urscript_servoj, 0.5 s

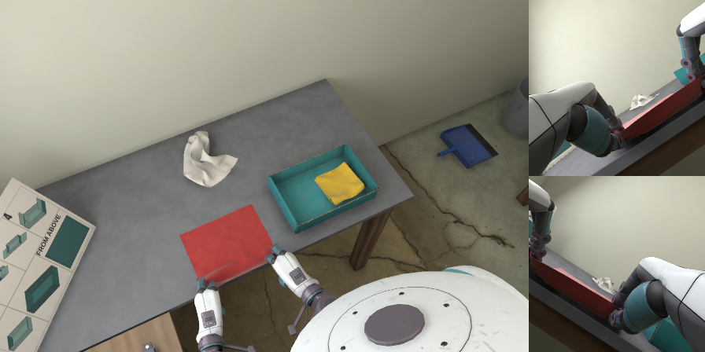R joints 2 23 -32 124 -62 -39 71, 513 -71 777, 69 4 -72, 72 2 69, 0, tips 21 48 153, 30 64 155, 6 62 155. L joints 23 52 -54 124 -61 -44 98, 533 129 776, 67 -19 -71, -69 18 -70, 0, tips 21 -48 154, 30 -65 156, 6 -63 153. Torso joints 481. Base. Camera 112 144 2007, 46 -24 -85, -51 -86 -4
servoj([0.0388, 0.3972, -0.5666, 2.1698, -1.0908, -0.6773, 1.2441]) # right
rq_move(255) # right
set_thumb([0.021, 0.048, 0.153]) # right
set_index([0.030, 0.064, 0.155]) # right
set_middle([0.006, 0.062, 0.155]) # right
servoj([0.3990, 0.9148, -0.9420, 2.1555, -1.0622, -0.7694, 1.7086]) # left
rq_move(255) # left
set_thumb([0.021, -0.048, 0.154]) # left
set_index([0.030, -0.065, 0.156]) # left
set_middle([0.006, -0.063, 0.153]) # left
set_torso([0.481])
set_base([0.000, 0.000, 0.0000])

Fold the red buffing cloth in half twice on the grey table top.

servoj([0.2280, 0.4843, -0.6022, 2.2917, -0.5309, -0.9588, 0.9274]) # right
set_thumb([0.022, 0.059, 0.150]) # right
set_index([0.029, 0.055, 0.152]) # right
set_middle([0.006, 0.058, 0.154]) # right
servoj([0.6338, 0.9804, -1.0058, 2.2634, -0.4519, -0.8315, 1.3804]) # left
set_thumb([0.022, -0.061, 0.150]) # left
set_index([0.029, -0.055, 0.152]) # left
set_middle([0.006, -0.062, 0.153]) # left
set_base([0.000, 0.000, 0.0001])
